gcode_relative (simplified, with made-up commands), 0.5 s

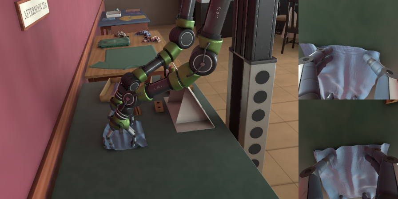R 510 -101 18, -1 0 -100, -100 0 1, 76, tips 0 -45 146, 12 47 148, -12 49 148. L 509 95 17, -1 0 -100, 100 1 -1, 75, tips 0 47 146, 12 -45 147, -12 -46 146. Base. Camera 454 1189 743, -7 -90 -42, -99 11 -7

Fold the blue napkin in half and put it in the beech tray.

T1 G91 G1 X0.0 Y0.0 Z0.0 A0.0 B0.0 C0.0 S34.7
T1 M100 (thumb) 0.0 2.9 -0.9
T1 M100 (index) 0.0 -8.9 -1.1
T1 M100 (middle) 0.0 -7.7 -2.4
T2 G91 G1 X0.0 Y0.0 Z0.0 A0.0 B0.0 C0.0 S73.1
